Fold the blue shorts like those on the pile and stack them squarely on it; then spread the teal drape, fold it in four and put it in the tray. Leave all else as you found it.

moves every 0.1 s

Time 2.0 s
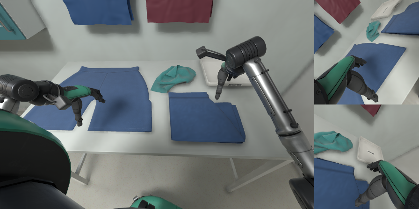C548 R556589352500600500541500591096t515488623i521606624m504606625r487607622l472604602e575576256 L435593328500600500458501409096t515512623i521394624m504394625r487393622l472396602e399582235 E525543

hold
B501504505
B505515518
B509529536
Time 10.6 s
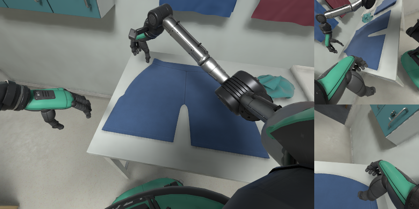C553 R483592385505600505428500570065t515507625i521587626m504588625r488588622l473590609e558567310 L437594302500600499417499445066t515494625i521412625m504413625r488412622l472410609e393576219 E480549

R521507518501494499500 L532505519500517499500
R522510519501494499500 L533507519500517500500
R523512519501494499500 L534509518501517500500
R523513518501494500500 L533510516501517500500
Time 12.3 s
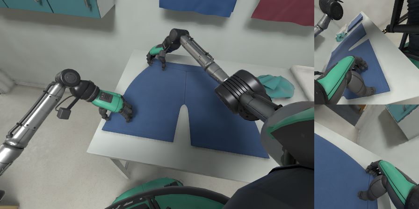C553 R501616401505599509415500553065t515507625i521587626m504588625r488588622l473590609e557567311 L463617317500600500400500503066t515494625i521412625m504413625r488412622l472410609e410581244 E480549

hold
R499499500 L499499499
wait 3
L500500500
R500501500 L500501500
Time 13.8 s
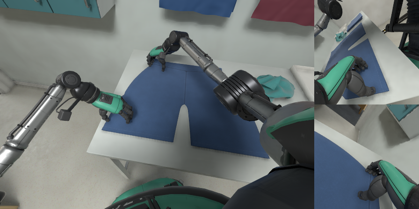C553 R501619401505599509415500553065t515507625i521587626m504588625r488588622l473590609e556567311 L463619317500600500400500503066t515494625i521412625m504413625r488412622l472410609e410582244 E480549

R500503500 L500503500
R500503500
R500503500 L500501500
R500503500 L500501500
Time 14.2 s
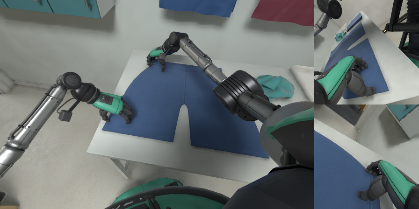C553 R501620401505599509415500553065t515507625i521587626m504588625r488588622l473590609e555567311 L463619317500600500400500503066t515494625i521412625m504413625r488412622l472410609e411582244 E480549

hold
Rt500499500 L500501500
hold
R501503500
Ri500501499 L500500501
hold
R502503499t500505500i500496500m500494500r500495500l500495500 L502500501t500495500i500506500m500506500r500506500l500505500
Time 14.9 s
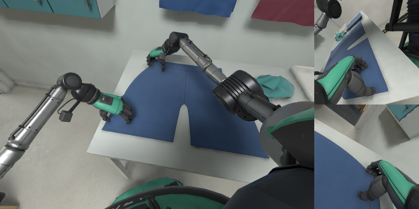C553 R501620402505599509415500553066t515506625i521587625m504587625r488588622l473590609e555567311 L463620317500600500400500503066t515494625i521412625m504413625r488412622l472410609e411582244 E480549

R506503497t500511500i500490501m500489500r500489500l500490500 L506501500t500489500i500511500m500511500r500511500l500510500
R509504495t500511500i500487501m500488500r500488500l499489500 L510502500t500488500i500512500m500512500r500512500l500511500
R510504494t500511500i500488500m500489500r500488500l499490500 L511502500t500489500i500511500m500511500r500511500l500510500
R508504495t500510500i500495500m500495500r500495500l500495500 L508502500t500492500i500505500m500505500r500505500l500505500
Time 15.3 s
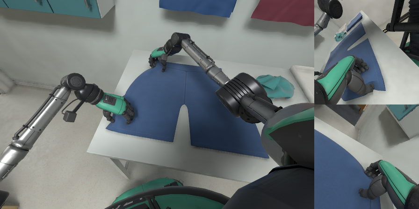C553 R504620400505599509415499553044t515516625i521576626m504575625r488576622l472578609e558569310 L466620317500600500400500503043t515483625i521425625m504425625r488425622l472422609e412583244 E480549

Rt500503500i500495500m500496500r500496500l500496500 L504502500t500497500i500504500m500503500r500504500l500504500
Rt500503500 Lt500497500i500501500m500501500
Rt500504499i500495499m500498499r500495500l500495500 Lt501491498i500505499m500503499r500506500l500506500
Rt501516497i500490498m500495499r500493500l500494500 Lt502480496i500511498m500506499r500506500l500506500
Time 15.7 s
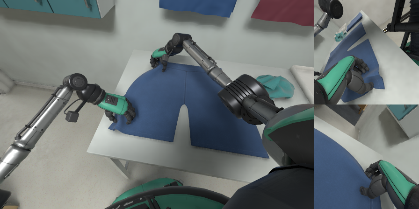C553 R504620400505599509415500553036t515520624i521572626m504572625r488571622l472573609e560569309 L467620317500600500400500503035t515479624i521429625m504428625r488429622l472427609e412583245 E480549

Rt502523494i500487497m500493498l500494500 Lt502479495i500512498m500507499r500506500l500506500
Rt501517496i500492498r500496500 Lt501489498i500508499r500504500l500504500
R501503500t500506499i500497500m500496500r500496500l500496500 Lt499500500i500503500m500503500r500505500l500505500
Rt499496502i500501501r500496500l500496500 Lt499505502m500502501r500505500l500505500
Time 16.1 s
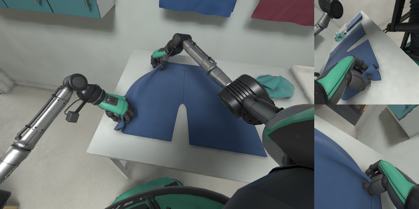C553 R505620399505599509415500553009t516538621i521561623m504565624r488565622l472567609e559569309 L467621317500600500400500503010t516462621i521439624m504435624r488436622l472434609e412583244 E480549

Rt499493502r500496500l500496500 Lt499506502i500500501r500505500l500505500
Rt499494502r500496500l500496500 Lt500505502
Rt500495502i500502501 Lt500504501m500502500r500503500l500503500
Rt500496502m500500501 Lt500503501
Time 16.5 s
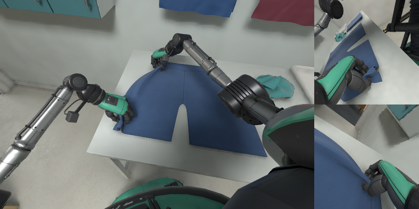C553 R505620400505599509415500553014t515533623i521562624m504564624r488560622l472562609e560569309 L467620317500600500400500503016t515468623i521439625m504436625r488442622l472440609e412583244 E480549

Rt500496501 Lr500502500
Rt500496501m500499501r500498500l501499500
Lt500501500l501501500
R502504499t500503499i500497500m500498499l500499500 L501502500t500495499i500503500m500503500
R505504497t501513496i500492498m500495498l500499500 L504502500t501485496i500508498m500506499
R507504496t503523491i500487496m500493497 L506502500t503475491i499513496m500508498
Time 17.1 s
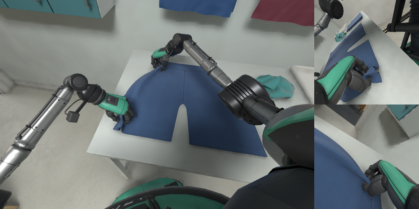C553 R505620399505599509415500553010t515535622i521559624m504561624r488558622l472560609e560569309 L468620317500600500400500503010t515465623i521442625m504439625r488443622l473441609e413583245 E480549

R508503495t503522491i500488496m500493498r500499500l500499500 L507502499t503476490i499513495m501508497r500502500l500501500
R506503496r500498500l500499500 L506502499i499512495m501507497l500502500
Rt502516493i499489496m500495498l500498500 Lr500503500
Rt502517493i499488496m500494498r500497499l500498500 L502501500t503480491i500513495m500507498l500502500
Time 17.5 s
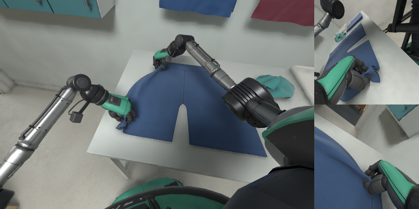C553 R507620398505599509415499553001t516542620i521558624m504559624r488557622l472559609e563571308 L470621317500600500400500503002t515460621i520444624m505442624r488445622l473443609e414583245 E480549

Ri499487496m500493498l500498500 Ll500502500
R502504500t503517493r500497500l500498500 L501502500r500501500
Rt503518492i499486495m501493498l500498500 Lt503479491i499514495m500507498r500502500l500502500
Rt503519491m501492497r500497500l500498500
Ri499485494l500498500
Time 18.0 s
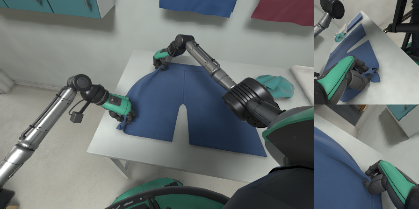C553 R507620398505599509415499553001t516542621i521558625m504558625r487555622l472556609e563570308 L470621317500600500400500503001t515460622i521444624m504443624r488447622l473445609e414583245 E480549

Rt503520491 Lt504478490i499515494m500508497r500502500l500501500
Lt504477490l500501500
hold
Rm500492497r500498499 Lm501508497r500502499l500501500
Lt503476489l500501500
R502503500 L500500501i497515494
R502501500l500499500 L501495500l500501500
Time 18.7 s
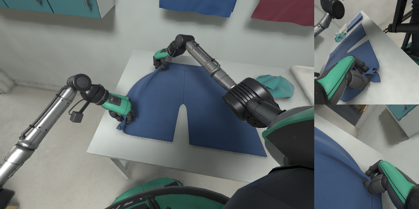C553 R507620398505599509415499553000t515542621i520558625m504557625r487553622l472554609e563570308 L470620317500600500400500503000t515460622i521444625m504444625r487449622l472447609e414583245 E480549

R503497500t503521491 L503487500i498516494m501509496
R503493500500500499500i500484495 L505478500r500502500l500501500
R503489500500500499500i500483494 L507472501
R503486499t503521490m501491496r500498500l500499500 L509469500500501500500t503475489i498516493
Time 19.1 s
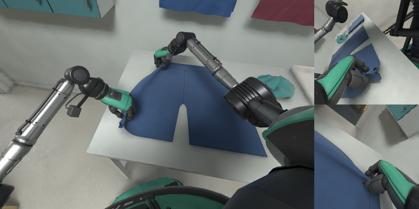C554 R508617398506599509415500553000t516542622i521558626m504557625r487553622l472554609e564570308 L472612316500600500400500503000t516460623i522445625m505445625r487449622l472448609e413582247 E480549

R503486499t503522490i499482493r500497500 L511468499l500501500
R504487500 L512468499
R504488500500499500500 L513469499499500500500t503475488i498517493m500509496
R504488500500498500500t503523489m500491496l500499500 L515470499
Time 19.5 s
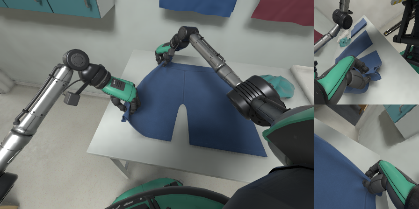C553 R509612397506599509415500552000t515542622i519557626m505556625r487552622l472553609e566569308 L476601316500600500400500504000t515460623i522445626m505445625r487449622l472449609e415579251 E480549

R504489500 L518470499r501502499
R504490500499498500500r501498499 L520471498
R505490499 L521472498t503474488
R505490499500498500500i501482493 L521473498e505486516
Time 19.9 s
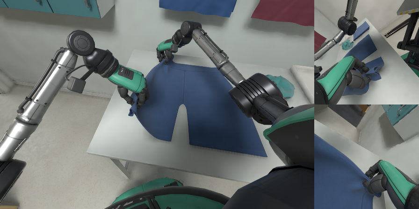C553 R511608397506599508413501550000t515542622i519558626m504556625r487551622l472552609e567567309 L484589316500600500400500503000t515460623i522445626m504445625r488450622l472449609e418576257 E480549

R505490499 L522474497e498479517
R505491499500498500500 L523475497m500510496e494474518
R506492499 L523477497e496474518
R506492500500498500500 L522479497r500502499l500501500e501478516
